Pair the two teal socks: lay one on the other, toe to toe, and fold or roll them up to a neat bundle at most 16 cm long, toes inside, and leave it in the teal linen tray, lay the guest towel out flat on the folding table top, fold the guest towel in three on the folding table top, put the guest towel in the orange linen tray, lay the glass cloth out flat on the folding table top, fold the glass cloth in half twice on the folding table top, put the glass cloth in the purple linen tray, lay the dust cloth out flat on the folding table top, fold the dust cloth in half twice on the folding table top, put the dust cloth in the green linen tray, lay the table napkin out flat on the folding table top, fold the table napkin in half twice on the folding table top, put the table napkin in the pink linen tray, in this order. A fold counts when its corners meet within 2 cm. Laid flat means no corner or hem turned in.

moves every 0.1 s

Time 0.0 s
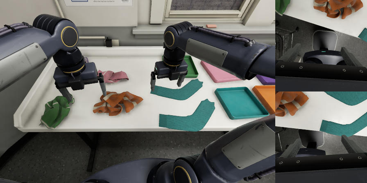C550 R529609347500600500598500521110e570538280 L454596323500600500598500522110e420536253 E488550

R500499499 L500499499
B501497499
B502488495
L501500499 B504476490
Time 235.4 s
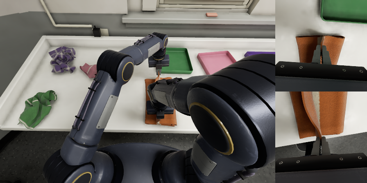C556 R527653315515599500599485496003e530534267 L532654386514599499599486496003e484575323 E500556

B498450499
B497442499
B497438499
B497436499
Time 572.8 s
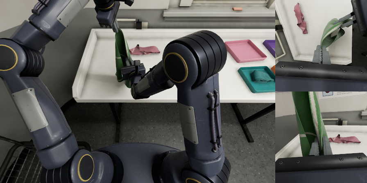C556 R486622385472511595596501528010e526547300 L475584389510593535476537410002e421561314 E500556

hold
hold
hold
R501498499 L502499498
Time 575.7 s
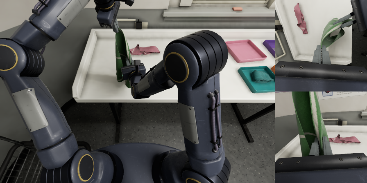C556 R486622385472511596596501528010e526546300 L475584388510593535476537410002e421561314 E500556

R499496500500502500521 L500499499500492500500
R498493500501503500500 L500499499499489500500
R498492501501504500500 L500499499498486500500
R499492501501504500500 L501500499498484500500
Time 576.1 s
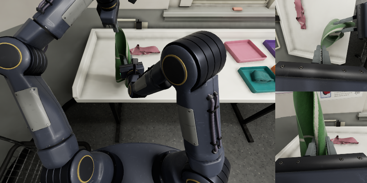C556 R485619386477510597597500523030e525546298 L475584389504594535492535407002e424560315 E500556

R499491501500503500500 L501500499498484500500
R499491501500503500500 L501500499498484500500
R499491502501503500500 L501499499498484500500e512502506
R499492502501503500500 L501499499498484500500
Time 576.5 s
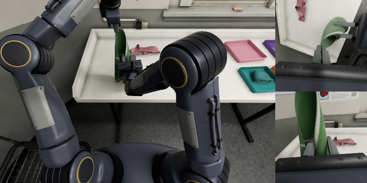C556 R485616387481509598598500519031e524545296 L475584389496595532514532406002e429559316 E500556

R499492502501503500500 L501500499498484499500
R500492501501503500500 L501500498498484499500
R500492501501503500504 L500499498498484500500
R500492502501504500500 L500499499498484500500
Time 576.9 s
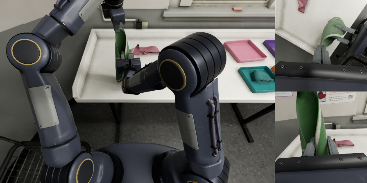C556 R484613388485508599599500515031e523545295 L475585389490596527536529411002e434559318 E500556

R500492502501504500500 L501499499498483500500
R500492501501503500500 L501500499498484500500
R500491502501503501504 L501500498498485500500
R501493501500502501497 L500499498499488499500e511499500
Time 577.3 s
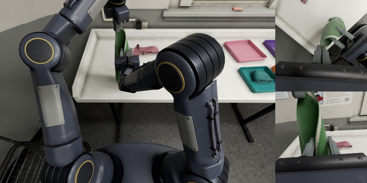C556 R484610389490507599600501510035e522544293 L475585389485597522555526420002e440560319 E500556

R500496500500501500500 L500499498500491500500e509498500
R500497499 L501499498500495500500
hold
L500500499
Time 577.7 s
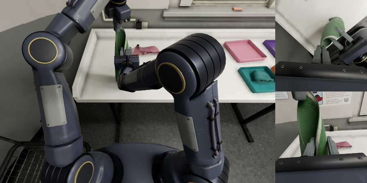C556 R484609389491507599600500509032e522544293 L476585389484597520560526424002e442559319 E500556

R501499499
hold
hold
hold
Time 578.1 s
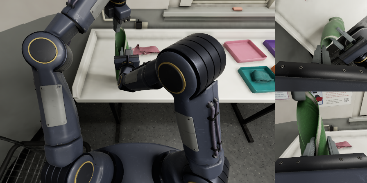C556 R484609389491507599600500509032e522544293 L475585389484597520559526424002e442559319 E500556

hold
hold
hold
hold
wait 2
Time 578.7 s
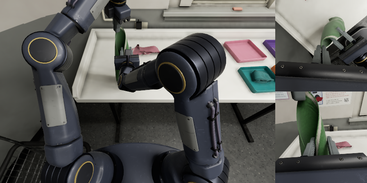C556 R484609389490507599600500510032e522544293 L475585389484597520559526424002e442559319 E500556

hold
R501494500500502500500
R501487502500503500497
R501480503501503500496
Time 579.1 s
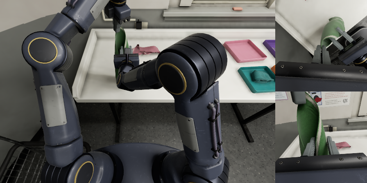C556 R484607390493507599600500507032e522544292 L475585389484597520559526424002e442559319 E500556

R502477504501503500505
R502475505500504500500
R502475504500505500497
R501479503500504500500
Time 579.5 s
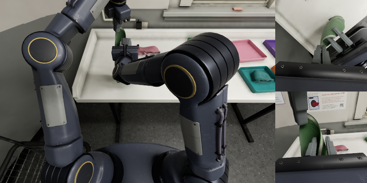C556 R485597392498507600600500502024e524541289 L475585389484597520559526424002e442559319 E500556

R501486501
R501492500500501500500
hold
R500499499
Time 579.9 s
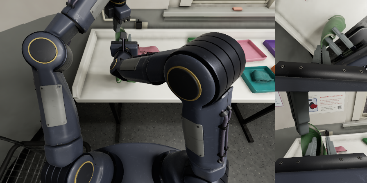C556 R485593393500507600600500500024e525541287 L475585389484597520559526424002e442559319 E500556

R500500499500500500492
hold
hold
hold
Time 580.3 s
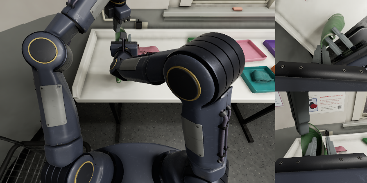C556 R485594393500507600600500500024e524541288 L475585389484597520559526424002e442559319 E500556

hold
R500499499501500500497
hold
hold
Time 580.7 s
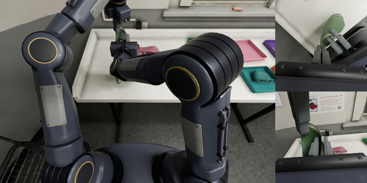C556 R485594393500506600600500500013e524541288 L475585389484597520559526424002e442559319 E500556

hold
R501499498500500500495
hold
hold
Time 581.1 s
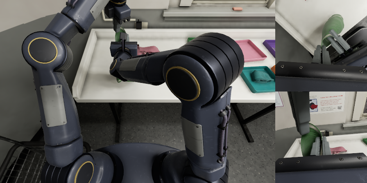C556 R485594393500506600600500500006e524541288 L475585389484597520559526424002e442559319 E500556

hold
hold
hold
hold
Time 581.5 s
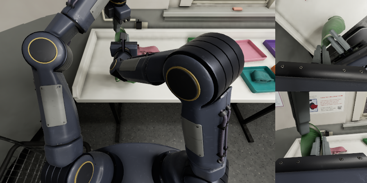C556 R485594393500506600600500500006e524541288 L475585389484597520559526424002e442559319 E500556

hold
hold
hold
hold
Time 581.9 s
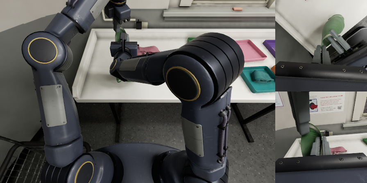C556 R485594393500506600600500500006e524541288 L475585389484597520559526424002e442559319 E500556

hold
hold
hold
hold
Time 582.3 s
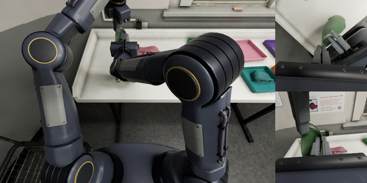C556 R485594393500506600600500500006e524541288 L475585389484597520559526424002e442559319 E500556

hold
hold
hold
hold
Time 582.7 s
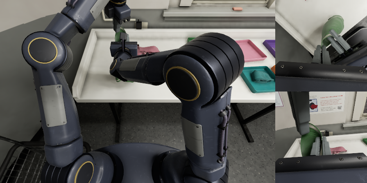C556 R485594393500506600600500500006e524541288 L475585389484597520559526424002e442559319 E500556

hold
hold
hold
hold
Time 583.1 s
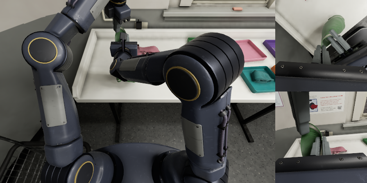C556 R485594393500506600600500500006e524541288 L475585389484597520559526424002e442559319 E500556

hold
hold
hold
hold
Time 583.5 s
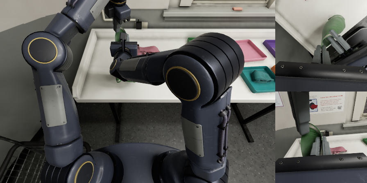C556 R485594393500506600600500500006e524541288 L475585389484597520559526424002e442559319 E500556

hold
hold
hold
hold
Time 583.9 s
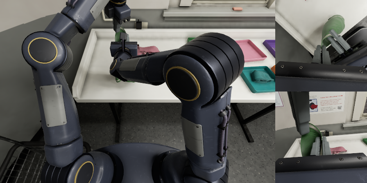C556 R485594393500506600600500500006e524541288 L475585389484597520559526424002e442559319 E500556

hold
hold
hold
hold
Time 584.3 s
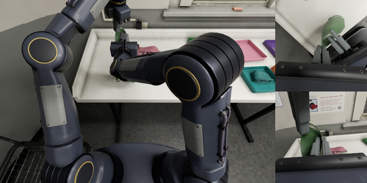C556 R485594393500506600600500500006e524541288 L475585389484597520559526424002e442559319 E500556

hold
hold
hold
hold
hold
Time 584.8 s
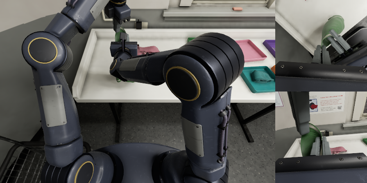C556 R485594393500506600600500500006e524541288 L475585389484597520559526424002e442559319 E500556

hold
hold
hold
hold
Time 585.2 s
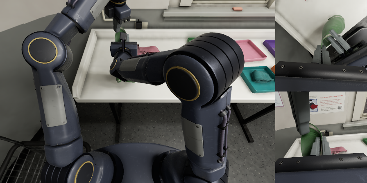C556 R485594393500506600600500500006e524541288 L475585389484597520559526424002e442559319 E500556

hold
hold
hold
R501504498
R501509497
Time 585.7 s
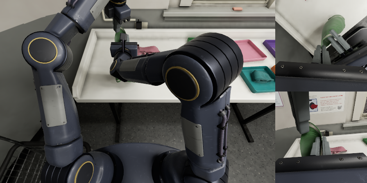C556 R485595393500506600600500500006e524541288 L475585389484597520559526424002e442559319 E500556

R501514495
R502518494499500500500
R501519494
R501520494
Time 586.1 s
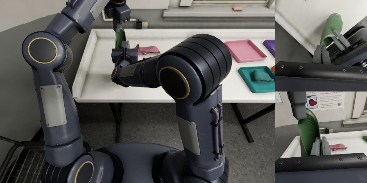C556 R485602391500507600600500500006e522543289 L475585389484597520559526424002e442559319 E500556

R502520494e489507505
R502520494e489507505
R502519493e490507506
R502520493e491508507
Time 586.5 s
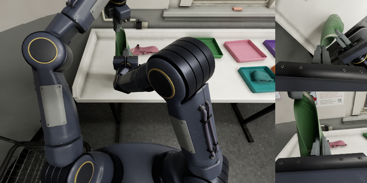C556 R486611388500507600600500500006e518545291 L475585389484597520559526424002e442559319 E500556

R502519494e490508507
R502520494
R502519494
R501519494
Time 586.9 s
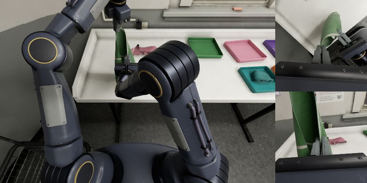C556 R486619386500507600600500500006e513549294 L475585389484597520559526424002e442559319 E500556

R501514495
R501510496
R501504498
hold
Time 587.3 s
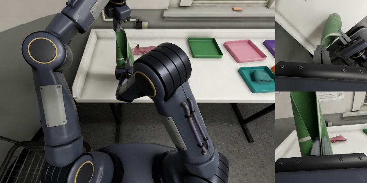C556 R486623386500507600600500500006e511551296 L475585389484597520559526424002e442559319 E500556

R501500499
hold
hold
hold
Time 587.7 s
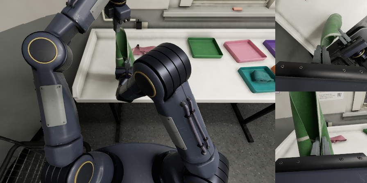C556 R486623386500507600600500500006e511551296 L475585389484597520559526424002e442559319 E500556

hold
hold
hold
hold
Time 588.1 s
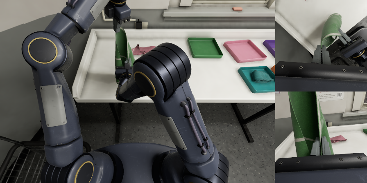C556 R486623386500507600600500500006e511551296 L475585389484597520559526424002e442559319 E500556

hold
hold
hold
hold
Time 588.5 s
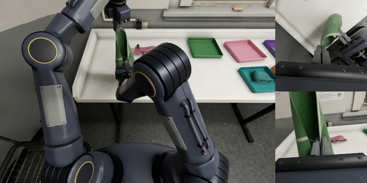C556 R486623386500507600600500500006e511551296 L475585389484597520559526424002e442559319 E500556

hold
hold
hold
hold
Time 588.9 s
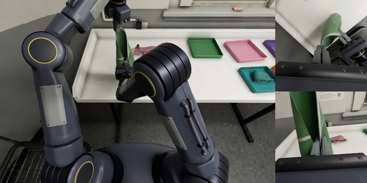C556 R486623386500507600600500500006e511551296 L475585389484597520559526424002e442559319 E500556

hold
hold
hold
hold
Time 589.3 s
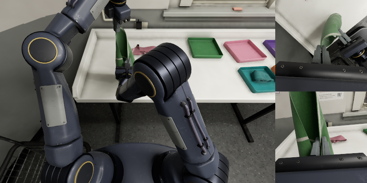C556 R486623386500507600600500500006e511551296 L475585389484597520559526424002e442559319 E500556

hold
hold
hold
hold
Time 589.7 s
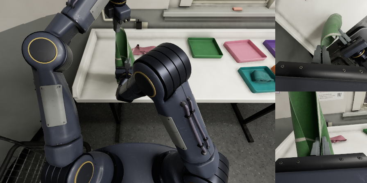C556 R486623386500507600600500500006e511551296 L475585389484597520559526424002e442559319 E500556

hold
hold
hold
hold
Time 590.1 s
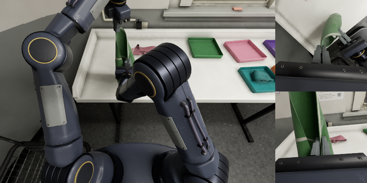C556 R486623386500507600600500500006e511551296 L475585389484597520559526424002e442559319 E500556

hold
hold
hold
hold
